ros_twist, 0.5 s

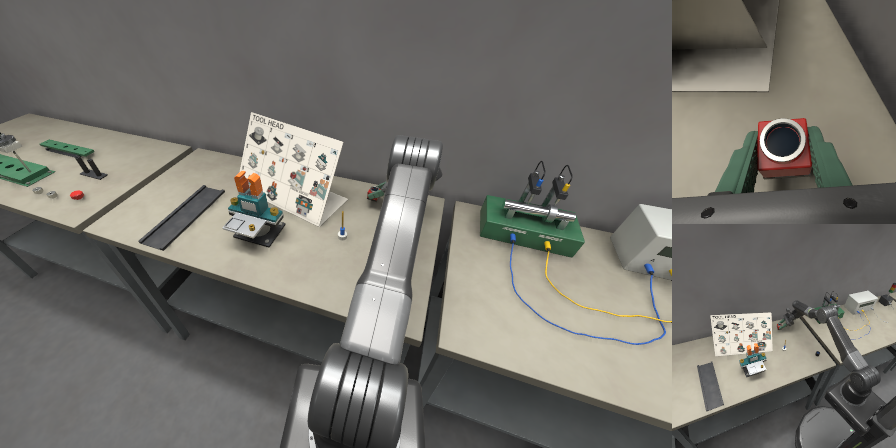R 825 -2 56, 26 72 -64, 94 -34 0, 39. Base. Camera -84 9 736, 72 11 -68, 14 -99 0

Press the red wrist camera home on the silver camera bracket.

twist: {linear: {x: -0.001, y: 0.001, z: 0.001}, angular: {x: 0.00, y: 0.00, z: 0.00}}
gripper: {position: 0.000}
cmd_vel: {linear: {x: -0.023, y: 0.142}, angular: {z: -0.195}}
